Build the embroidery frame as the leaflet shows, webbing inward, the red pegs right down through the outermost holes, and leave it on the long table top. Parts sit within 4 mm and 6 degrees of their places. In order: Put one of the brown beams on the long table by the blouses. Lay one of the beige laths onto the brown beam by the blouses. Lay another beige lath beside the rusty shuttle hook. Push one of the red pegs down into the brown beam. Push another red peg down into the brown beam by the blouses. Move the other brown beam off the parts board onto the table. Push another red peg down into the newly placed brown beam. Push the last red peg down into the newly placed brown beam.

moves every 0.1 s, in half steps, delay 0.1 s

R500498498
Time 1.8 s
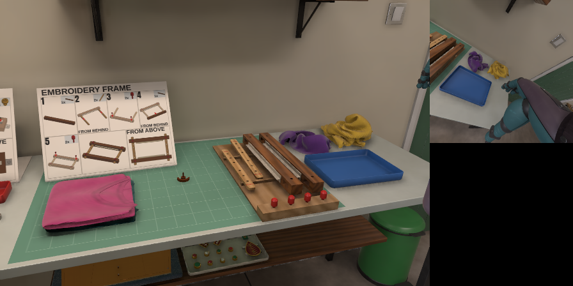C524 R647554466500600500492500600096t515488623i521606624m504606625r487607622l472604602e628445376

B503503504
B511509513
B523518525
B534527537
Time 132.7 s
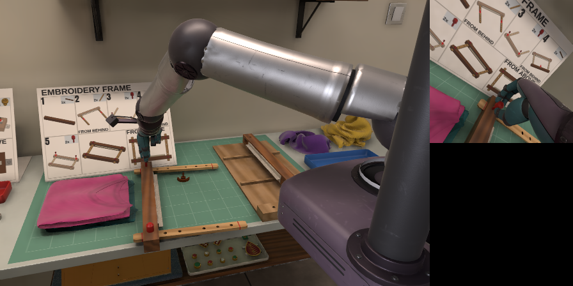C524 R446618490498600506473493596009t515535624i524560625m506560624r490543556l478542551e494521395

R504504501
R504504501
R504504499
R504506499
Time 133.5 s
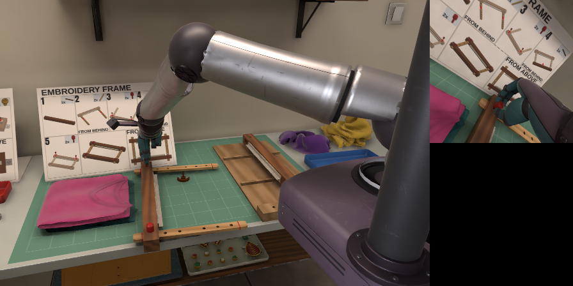C524 R446620490498600506473493596009t515535624i524560625m506560624r490543556l478542551e494523396

R502504498
R502504498
R502504498
R502504498
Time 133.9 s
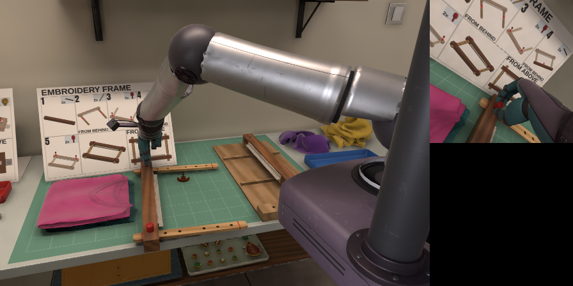C524 R446621490498600506473493596009t515535624i524560625m506560624r490543556l478542551e494523396

R502504498
R502504498
R502504498
R502504498
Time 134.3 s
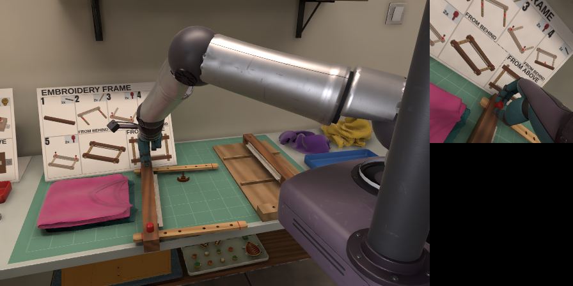C524 R446622490498600506473493596009t515535624i524560625m506560624r490543556l478542551e494524396

R502504498
R502504498
R504506499
R504506499
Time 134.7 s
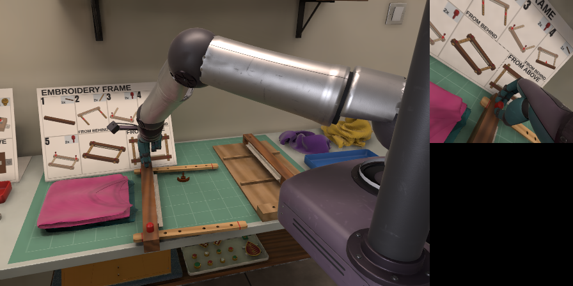C524 R446623490498600506473493596009t515535624i524560625m506560624r490543556l478542551e494525396

R502506498
R502506498
R502508500
hold
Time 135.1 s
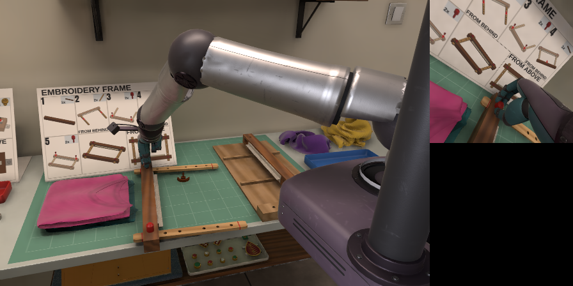C524 R446624490497600507473493596009t515535624i524559625m506560624r490543556l478542551e494525396

R502510500
R502498498
hold
hold
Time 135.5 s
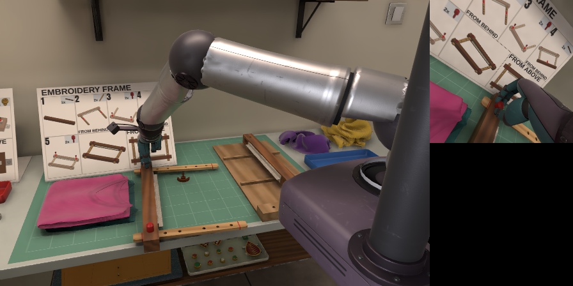C524 R446624490498600506473493596009t515535624i524559625m506560624r490543556l478542551e494525397

hold
hold
hold
R500498500
R498498502
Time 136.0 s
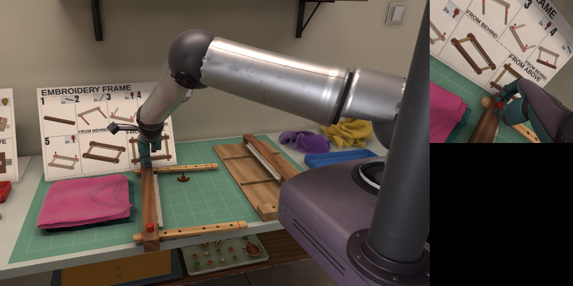C524 R446624490498600506473493596009t515535624i524559625m506560624r490543556l478542551e494525396

R496498499
R496498499
R495498497
R493498494
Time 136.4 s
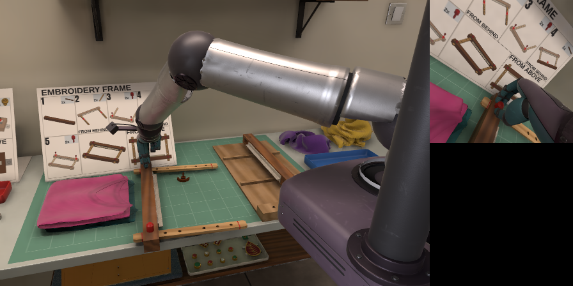C524 R445624490498600506473493596009t515535624i524559625m506560624r490543556l478542551e494526396

R493498494
R493498494
R495498495
R495500495
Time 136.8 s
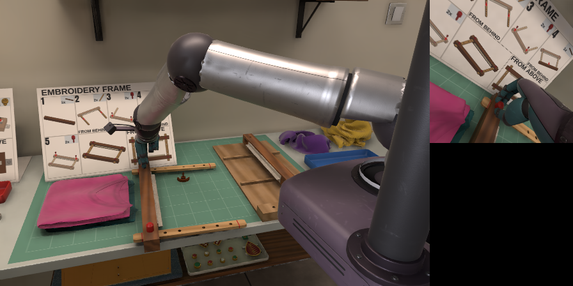C524 R444624490498600506473493596009t515535624i524559625m506560624r490543556l478542551e493526396

R495500495
R495500495
R495500495
R496500497
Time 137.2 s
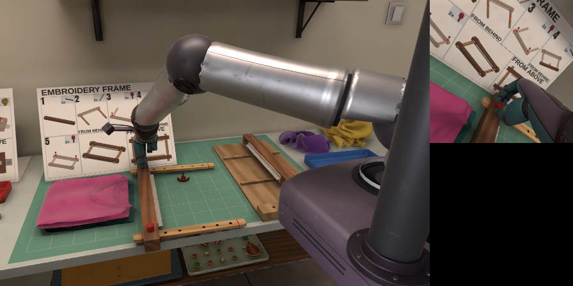C524 R443624489498600506473493596009t515535624i524559625m505560624r490543556l478542551e493527395

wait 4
R500500498
hold
hold
R502502498
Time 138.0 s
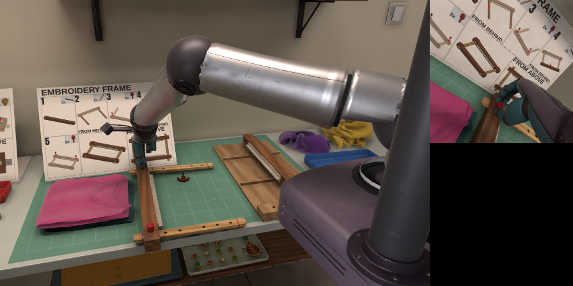C524 R442624489498600506473493596009t515535624i524559625m505560624r490543556l478542551e493528395

hold
R502504498
R502506498i498490496
hold
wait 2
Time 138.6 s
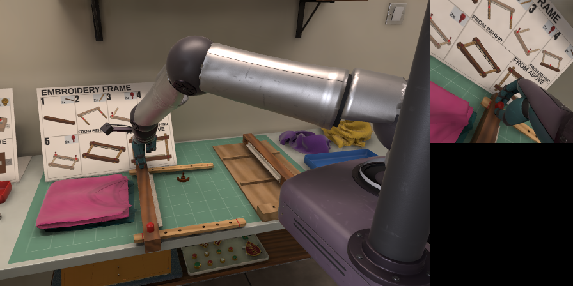C524 R442624489498600506473493596009t514535624i524559625m505560624r490543556l478542551e493528395

hold
hold
R502506498
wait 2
Rt502507498i499495499m500497499
R502504498t501500500i500500501m500499500
Rt500498500i500502500m500502500
Rt500496500i500504499m500504500
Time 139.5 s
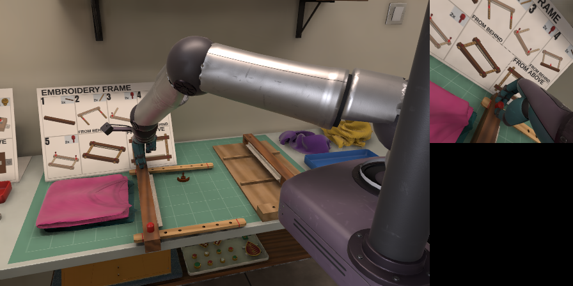C524 R442624489498600506473493596010t514535624i524560625m505560625r490543556l478542551e493528395

Rt500489500i500509499m500509500r500499502l500499501
Rt501487501i500511500m501510500r501497503l500500503
Rt502485501i500507500r500498506l500499504
Rt502486501i500502500m501502500r500499504l501498506
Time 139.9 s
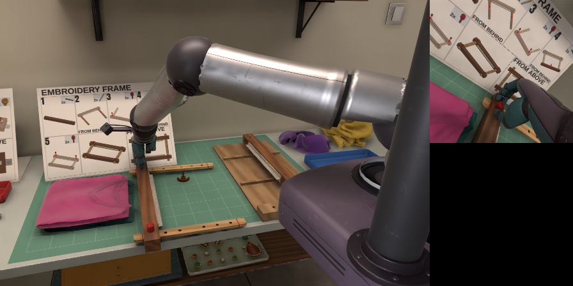C524 R442624489497600506473493596022t514531623i524568625m505569625r490541558l478541552e493528395

Rt501488501i500499500m500499500r500500503
Rt501490501r500500502l500499502
Rr500500502l500500502
Rr500500502
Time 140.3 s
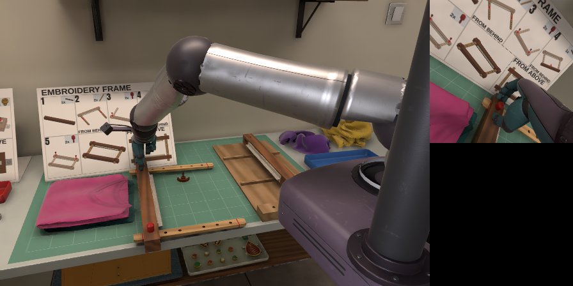C524 R442624489497600506473493596033t516522623i524570625m506570625r490540563l478539557e493528395

Rt500493502r500500502
Rt500494502r500500502l501500501
R505502497t500495502r500500502
R505500497
R505494497t499495501
R507486495t499496501
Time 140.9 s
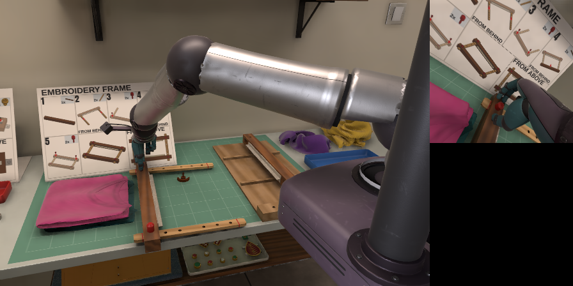C524 R442623489497600506473493596034t516522625i524570625m506570625r490540566l479539559e493527395

R507476497t499498500
R504470499t500503499
R502468500t500505499
R504470501t500505499
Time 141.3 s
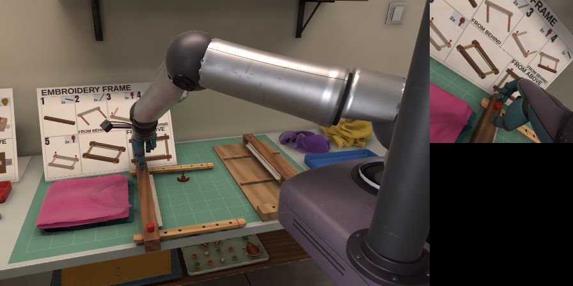C524 R442621489498600506473493596037t515519625i524570625m506570625r490540566l479539560e493525394

R504472501
R504474501
R502480498
hold
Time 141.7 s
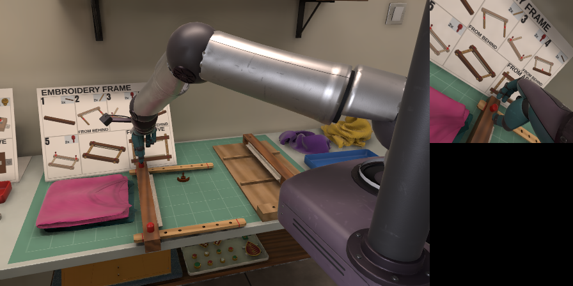C524 R442617489498600506473493596032t515523624i524570625m506570625r490540566l479539560e493522394

hold
hold
hold
R517492497498504500500t500492500i500509500m500509500
R533482497496508499500
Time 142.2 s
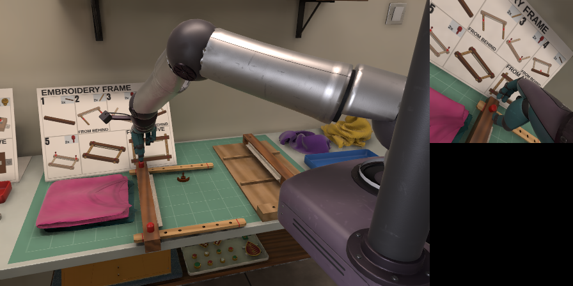C524 R442615489498600506473493596032t515523624i524570625m506570625r490540566l479539560e494521394

R558470496494516499500
R575460495492522498500
R588462500492528498500
R595468505492532498500t500499500
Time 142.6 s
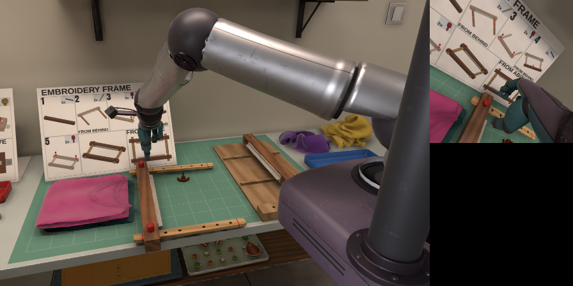C524 R449612488499600504479496598048t515516624i524579625m506579625r490540566l479539560e495516392

R598480510494536499500
R598488512498540500500
R599494514498542500500
R601496517500542500500
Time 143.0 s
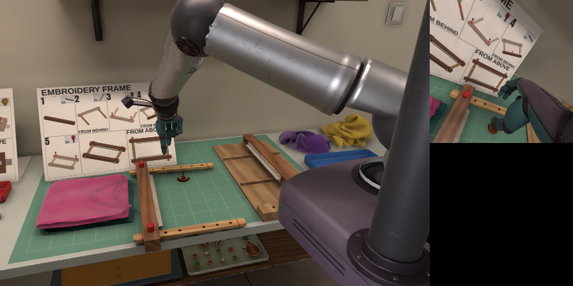C524 R464608489499600501498499600049t515515624i524579625m506579625r490540566l479539560e496511391

R600498519500544500500
R600500519500544500500
R600500519500544500500
R601500517500542500500
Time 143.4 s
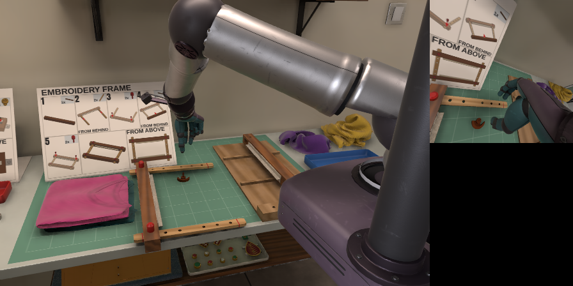C524 R480608492499600501522500597049t515515624i524579625m506579625r490540566l479539560e495511390

R601500517500542500500e496522509
R601500517500542500500
R601500517500544498500
R600498519500544498500
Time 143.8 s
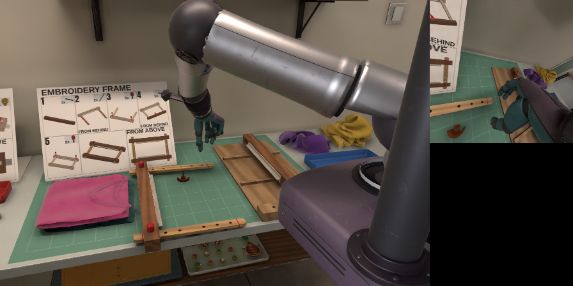C524 R496608495499600501545500590049t515515624i524579625m506579625r490540566l479539560e495514391

R602498519500544498500
R600496519500544500500
R598496518500542500500
R596498518500542500500
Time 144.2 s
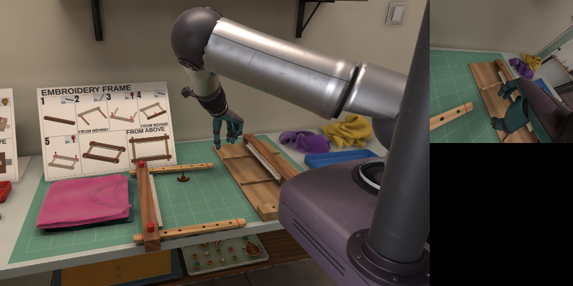C524 R511608499500600501565499576049t515515624i524579625m506579625r490540566l479539560e495517396

R596500520500542500500
R596500520500544500500
R596506518500544500500
R595514516500544500500
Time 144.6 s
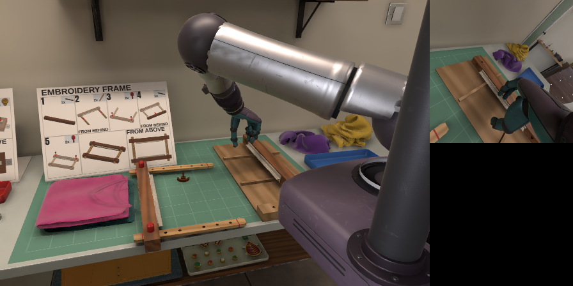C524 R527608502500600501581499559049t515515624i524579625m506579625r490540566l479539560e498520402

R591528515500542500500
R585540513500538500500
R569546512500532500500
R551546509500524500500
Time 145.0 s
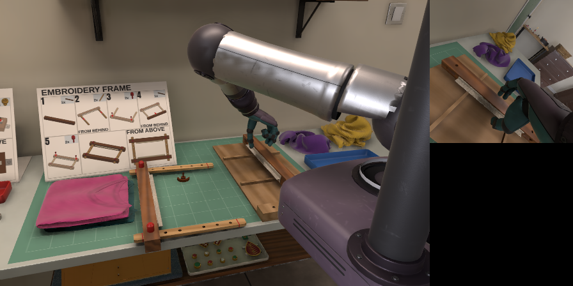C524 R541612505500600501593499538049t515515624i524579625m506579625r490540566l479539560e501525411

R532532505
R516518501500508500500
hold
hold
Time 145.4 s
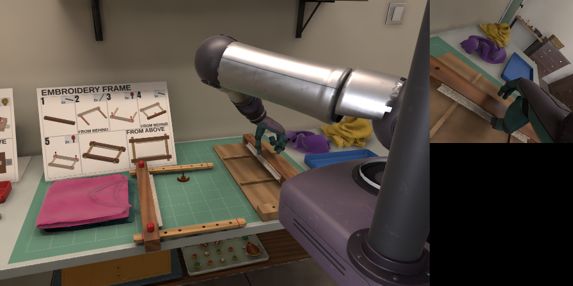C524 R547618506500600501596499528049t515515624i524579625m506579625r490540566l479539560e504530416

hold
R502502498
R502504498
R502508498
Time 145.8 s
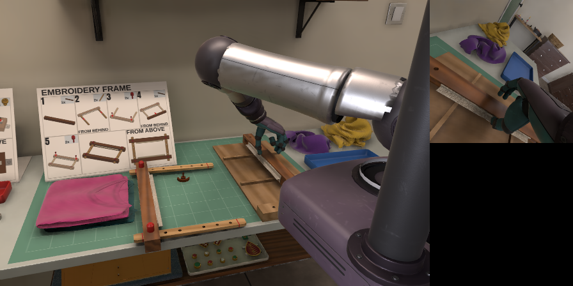C524 R547618506500600501596499527049t515515624i524579625m506579625r490540566l479539560e504530416

R502510498e500512502
R502512498e498516500
R502514500
R502514500
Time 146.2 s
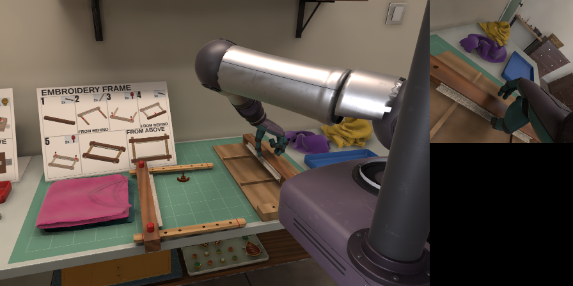C524 R548620506501600501596499527049t515515624i524579625m506579625r490540566l479539560e504531416

R502514502
R502514500
R502514500
R504512501
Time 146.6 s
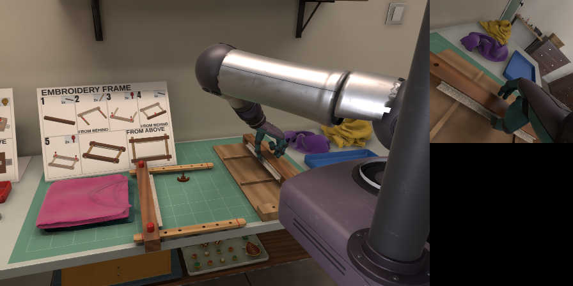C524 R547623506500600501596499527049t515515624i524579625m506579625r490540566l479539560e504533417

R504510501
hold
hold
hold
Rt500505500i500495500m500490500
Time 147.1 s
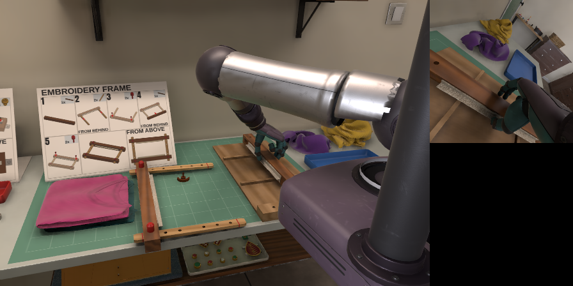C524 R547624506500600501596500527050t515515624i524579625m506579625r490540566l479539560e504535417

hold
Rm500496500
Rt501505500i500496500m500500501
Ri500496500m500501500
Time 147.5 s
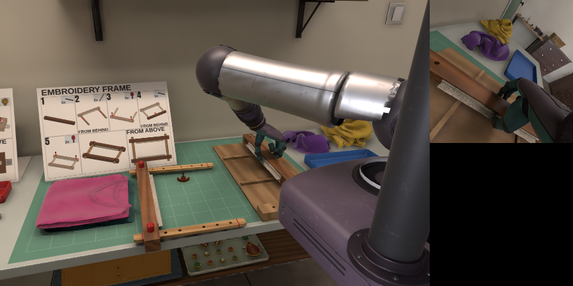C524 R547624506500600501596500527042t514517624i524574625m506572625r490540566l479539560e504534417

Rt501500500i500496500
Rt501513498i499495499m500493498r500500499l500500499
Rt502528493i498489497m500486495r500500497l500500497
Rt504539487i498483495m499482493
Rr500500497
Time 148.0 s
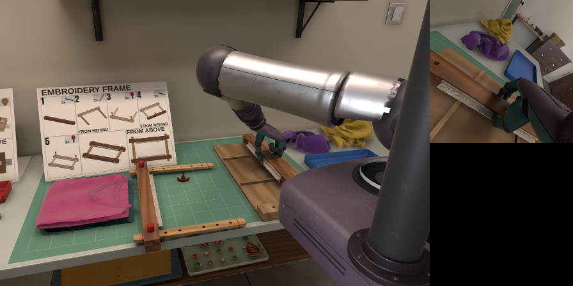C524 R547624507500600501596500527037t515519624i524570625m506570625r490540565l479539559e504534417

Rt504539486i498484496m499483494r500500497l501501498
Rt504536488i498485496m500485495l501501498
Rt503531491i498488498m500487497r500500497l501501498
Rt502526493i499491498m500490497r500500497l500500498
Rt502521495i499493499m500492498l500500498
